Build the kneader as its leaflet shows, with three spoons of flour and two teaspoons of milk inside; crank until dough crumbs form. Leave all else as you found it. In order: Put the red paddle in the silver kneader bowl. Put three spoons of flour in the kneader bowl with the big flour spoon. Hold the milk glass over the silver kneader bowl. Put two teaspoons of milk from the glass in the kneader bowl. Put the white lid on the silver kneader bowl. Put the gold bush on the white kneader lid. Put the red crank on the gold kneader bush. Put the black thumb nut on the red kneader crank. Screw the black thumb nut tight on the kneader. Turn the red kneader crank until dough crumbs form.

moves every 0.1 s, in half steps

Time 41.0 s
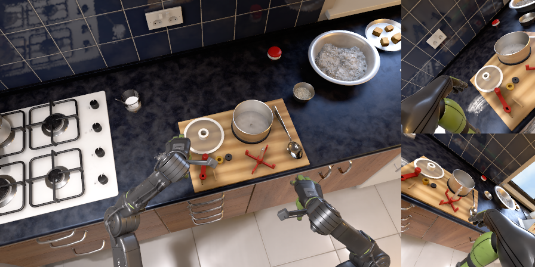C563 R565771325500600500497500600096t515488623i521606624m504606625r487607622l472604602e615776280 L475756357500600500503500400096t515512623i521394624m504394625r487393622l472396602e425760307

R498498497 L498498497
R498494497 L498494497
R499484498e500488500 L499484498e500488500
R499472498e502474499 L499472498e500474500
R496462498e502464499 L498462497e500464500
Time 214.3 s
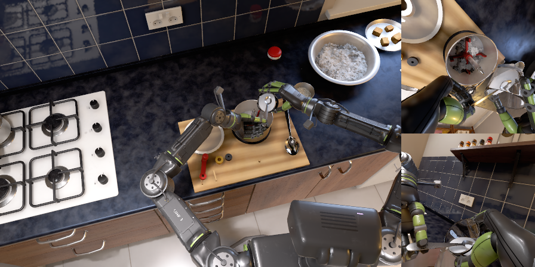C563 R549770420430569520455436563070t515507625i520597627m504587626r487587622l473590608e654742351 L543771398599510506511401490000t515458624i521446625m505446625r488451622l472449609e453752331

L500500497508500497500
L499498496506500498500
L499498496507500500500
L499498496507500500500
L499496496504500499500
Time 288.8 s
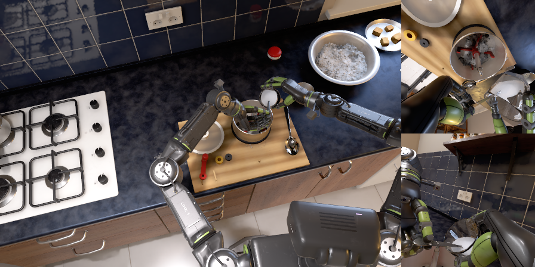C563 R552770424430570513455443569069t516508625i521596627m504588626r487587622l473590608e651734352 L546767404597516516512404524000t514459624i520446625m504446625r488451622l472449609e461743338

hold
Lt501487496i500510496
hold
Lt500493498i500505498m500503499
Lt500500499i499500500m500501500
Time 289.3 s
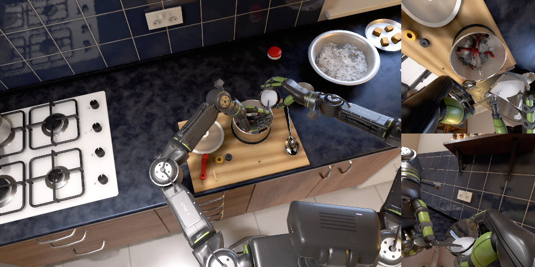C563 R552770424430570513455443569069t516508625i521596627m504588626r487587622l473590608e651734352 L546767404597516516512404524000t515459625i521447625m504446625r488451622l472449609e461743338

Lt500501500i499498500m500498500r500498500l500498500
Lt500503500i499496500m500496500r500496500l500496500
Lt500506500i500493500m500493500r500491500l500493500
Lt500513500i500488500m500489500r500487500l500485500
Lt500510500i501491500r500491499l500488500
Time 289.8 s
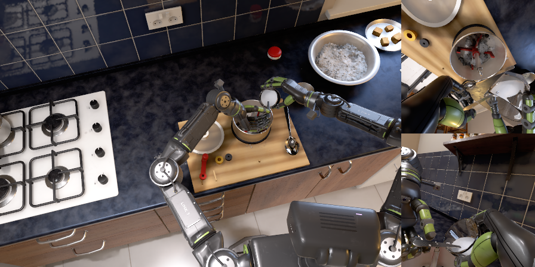C563 R552770424430570513455443569069t516508625i521596627m504588626r487587622l473590608e651734352 L546767404597516516512404524013t515467625i520438625m504438625r488442622l472441609e461743338

Lr500491500l500492500
Lt500502500l500495500
hold
Rt500526497i499496501m501486499 L492498496
L478496494
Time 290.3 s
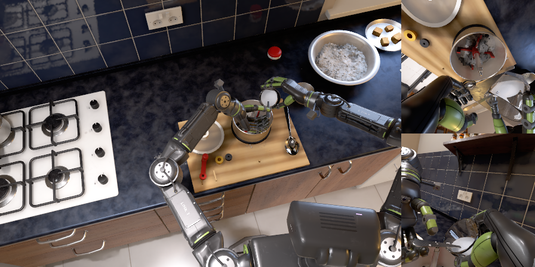C563 R552770424430570513455443569069t516508625i521596627m504588626r487587622l473590608e651734352 L546767404597516516512404524025t515473625i521433625m504433625r488433622l472431609e461743337

L469492490t500501500r500499500e485492489
L463488490
L457482489t500503500i500497500m500497500r500497500l501497500
L451480491t500503500
L460484492l500498500
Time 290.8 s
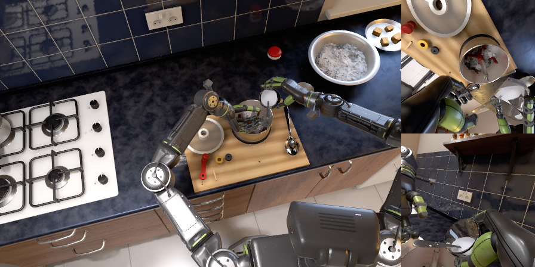C563 R552770424430570513455443569070t515508625i521597627m505588626r487587622l473590608e651734352 L535764402597516516512404524029t515475625i521431625m504431625r488430622l473428609e455741333

L480490497
hold
hold
hold
hold
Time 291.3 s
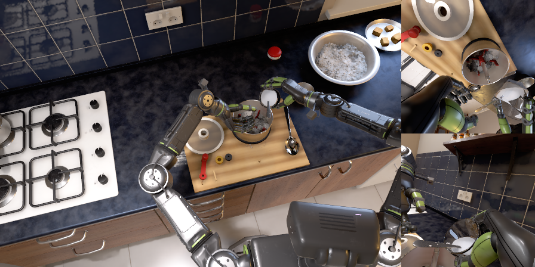C563 R552770424430570513455443569070t515508625i521597627m505588626r487587622l473590608e651734352 L532763402597516516512404524031t515476625i521430625m504430625r488430622l472428609e454741332

hold
hold
hold
hold
hold
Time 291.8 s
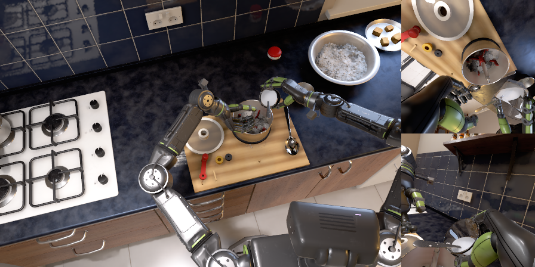C563 R552770424430570513455443569070t515508625i521597627m505588626r487587622l473590608e651734352 L532763402597516516512404524031t515476625i521430625m504430625r488430622l472428609e454741332

hold
hold
hold
hold
hold
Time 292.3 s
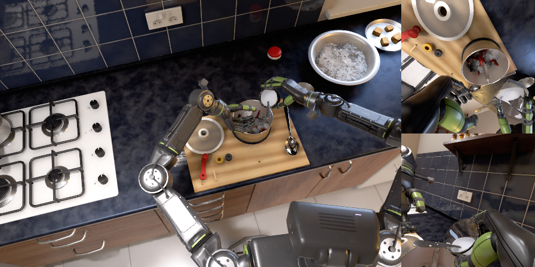C563 R552770424430570513455443569070t515508625i521597627m505588626r487587622l473590608e651734352 L532763402597516516512404524031t515476625i521430625m504430625r488430622l472428609e454741332

hold
hold
hold
hold
hold
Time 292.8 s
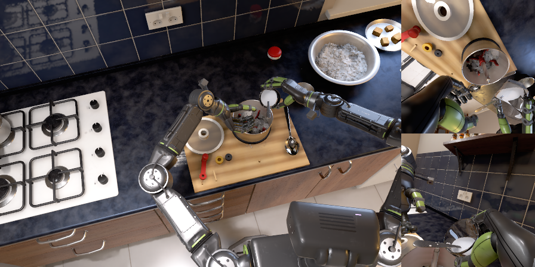C563 R552770424430570513455443569070t515508625i521597627m505588626r487587622l473590608e651734352 L532763402597516516512404524031t515476625i521430625m504430625r488430622l472428609e454741332

hold
hold
hold
hold
hold
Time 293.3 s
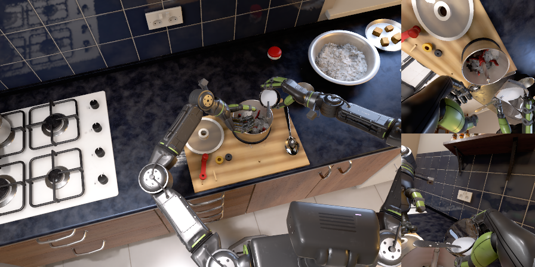C563 R552770424430570513455443569070t515508625i521597627m505588626r487587622l473590608e651734352 L532763402597516516512404524031t515476625i521430625m504430625r488430622l472428609e454741332

hold
hold
hold
hold
hold
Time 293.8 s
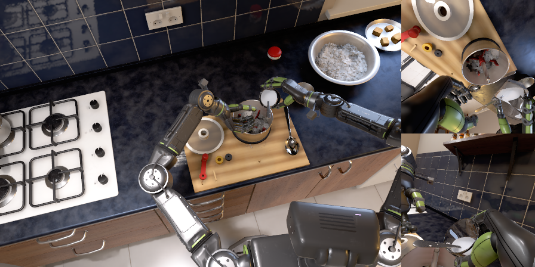C563 R552770424430570513455443569070t515508625i521597627m505588626r487587622l473590608e651734352 L532763402597516516512404524031t515476625i521430625m504430625r488430622l472428609e454741332

hold
hold
hold
Rt501526497i501494501m500486498
hold
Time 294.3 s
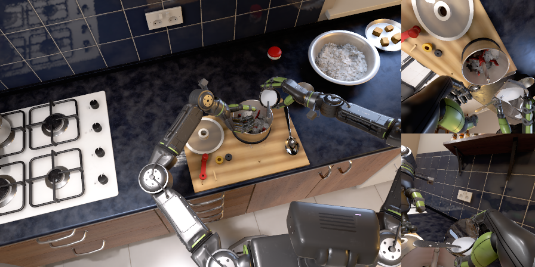C563 R552770424430570513455443569069t515508625i521596627m504588626r487587622l473590608e651734352 L532763402597516516512404524031t515476625i521430625m504430625r488430622l472428609e454741332

hold
hold
hold
hold
hold
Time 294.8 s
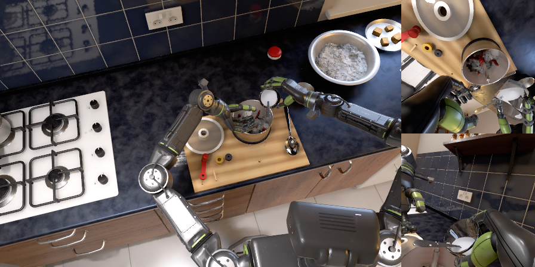C563 R552770424430570513455443569068t515508625i521594627m504588626r487587622l473590608e651734352 L532763402597516516512404524031t515476625i521430625m504430625r488430622l472428609e454741332

hold
hold
hold
hold
hold
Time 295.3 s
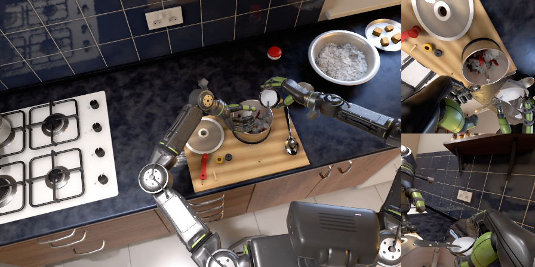C563 R552770424430570513455443569068t515508625i521594627m504588626r487587622l473590608e651734352 L532763402597516516512404524031t515476625i521430625m504430625r488430622l472428609e454741332

hold
hold
hold
hold
hold
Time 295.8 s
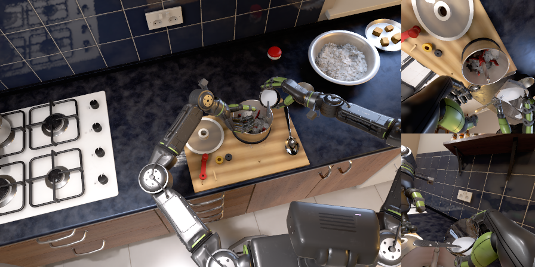C563 R552770424430570513455443569068t515508625i521594627m504588626r487587622l473590608e651734352 L532763402597516516512404524031t515476625i521430625m504430625r488430622l472428609e454741332

hold
hold
hold
hold
hold
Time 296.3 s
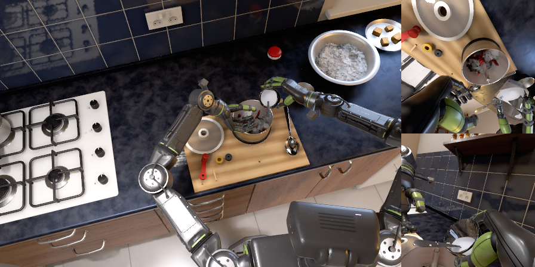C563 R552770424430570513455443569068t515508625i521594627m504588626r487587622l473590608e651734352 L532763402597516516512404524031t515476625i521430625m504430625r488430622l472428609e454741332

hold
hold
hold
hold
hold
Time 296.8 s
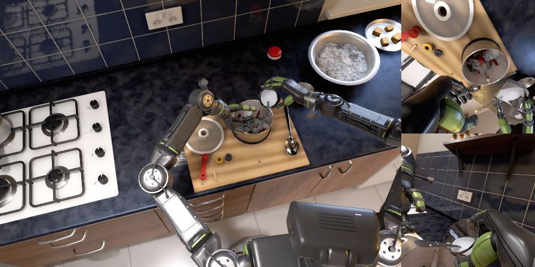C563 R552770424430570513455443569068t515508625i521594627m504588626r487587622l473590608e651734352 L532763402597516516512404524031t515476625i521430625m504430625r488430622l472428609e454741332

hold
hold
hold
hold
hold
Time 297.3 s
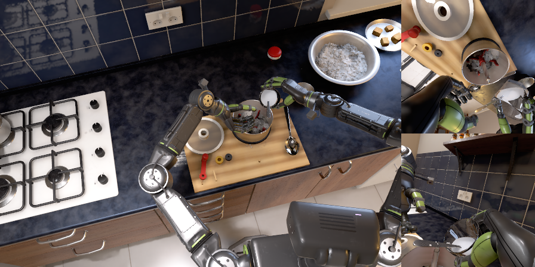C563 R552770424430570513455443569068t515508625i521594627m504588626r487587622l473590608e651734352 L532763402597516516512404524031t515476625i521430625m504430625r488430622l472428609e454741332

hold
hold
hold
hold
hold
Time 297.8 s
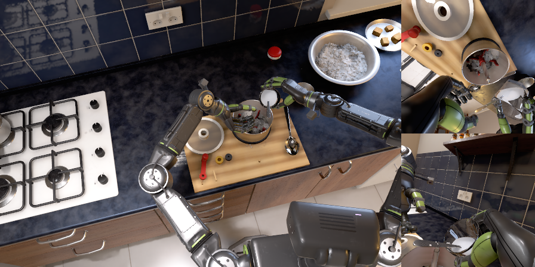C563 R552770424430570513455443569068t515508625i521594627m504588626r487587622l473590608e651734352 L532763402597516516512404524031t515476625i521430625m504430625r488430622l472428609e454741332

hold
hold
hold
Rt502527497
hold
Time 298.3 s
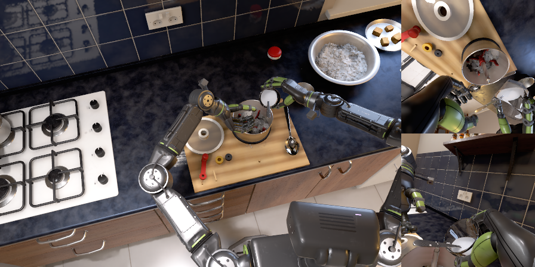C563 R552770424430570513455443569068t516508625i521594627m504588626r487587622l473590608e651734352 L532763402597516516512404524031t515476625i521430625m504430625r488430622l472428609e454741332

hold
R502490499491504504500 L480490490
R503484500480508507500t500526497m500485497 L460484485
R501480502476508507500 L450482482
R500482503476508507500 L450482482503504500500t500502500i500498500m500498500r500498500l500498500
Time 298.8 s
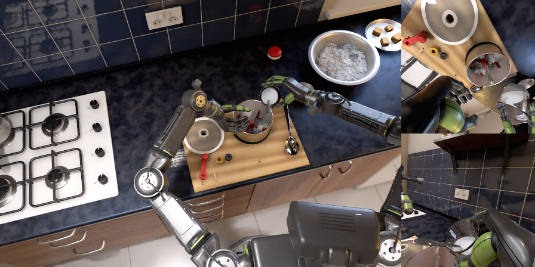C563 R552767424428569507461450577068t516508625i521595627m504588626r487587622l473590608e650729352 L525761400597516516512404524031t515476625i521430625m504430625r488430622l472428609e450741329

R502482503476508507500 L453484482521516502500
R503482505476508507500 L457484481541530505500t500504500i500497500m500496500r500496500l500496500
R506482505476510507500 L460488479549536509500e478498476
R505482504477512506500 L463490480550536511500t500504500i500496500m500497500r500496500l500496500
R507482507477514506500 L465490478548536512500i500497500m500498500r500498500
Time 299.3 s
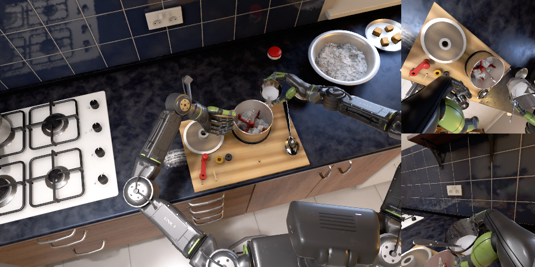C563 R553763426423563499472467590068t516508625i521595627m504588626r487587622l473590608e646720351 L513757394598519497518403486040t515480625i521426625m504426625r488425622l472423609e443741322

R510486507477516509500 L464490477548536515500t500503500i500496500m500497500r500497500l500497500
R514484510477520509500 L464488477549536517500
R520484510479522508500 L465488478547536518500t500504500i500497500m500496500r500496500l500497500
R521484512480524510500 L466488477546536519500
R521486512480524510500 L468490476547536521500t500504500i500497500m500496500r500496500l500496500
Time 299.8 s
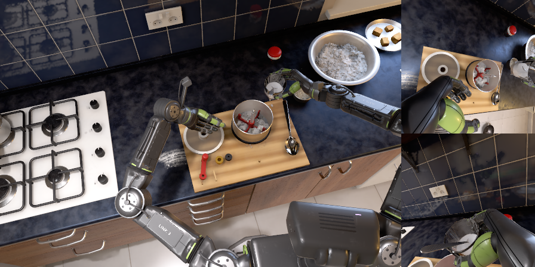C563 R556760429417556502493486599068t516508625i521595627m504588626r487587622l473590608e644713349 L502756388589539477518423438049t515485625i521421625m504421626r488420622l472419609e438742315

R521488512483524507500 L468492476545536522500
R520488515485526506500 L465492476543536523500t501504500i500496500m500497500r500497500l501496500e485494476
R523492518489530505500 L465492476541536527500
R524494517493532505500 L468492476543536529500t500504500i500496500m500497500r500497500l500497500
R527500517497534502500t499525497 L470494475541536530500
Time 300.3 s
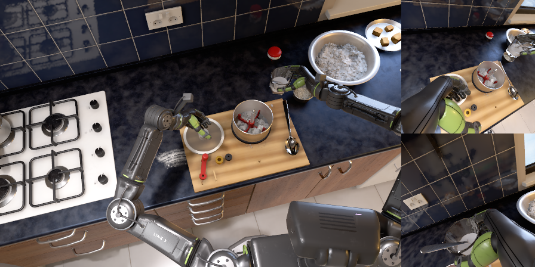C563 R562758435416552517520499598068t516509625i521595627m504588626r487587622l473590608e646712347 L492755382567569472505459409058t515490625i521417625m504417625r488416622l473413609e433741307

R526494519500534500500e519542509 L469494473539536534500t500503500i500497500m500496500r500496500l500499500
R524496520500534500500e513542511 L469494473537536535500l500498500
R525496521500536500500e502536513 L467496472536534536500t500504500i500496500m500496500r500496500l500497499
R525494521500536500500t502525497e496532515 L467496472534534537500t500503500
R525496521500536500500e489526515 L467498472534534540500t500504500i500496500m500497500r500497500l500497499
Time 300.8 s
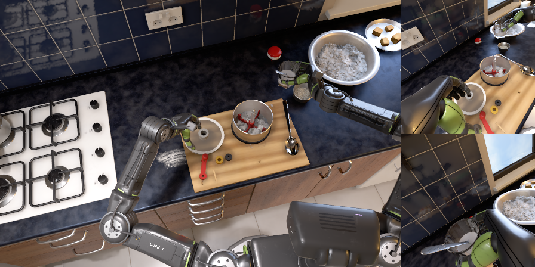C563 R569757442427552544551500586068t514509625i521595627m504588626r487588622l473590608e649722350 L481756376532594485480491402068t515495625i521412625m504412625r487411622l473412609e429741298

R526496523501536502500 L469502471532534541500
R522496521501534502500 L473504473528530539500
R514496510500520500500 L484502482516518526500m500499500r500499500
R506496501
hold
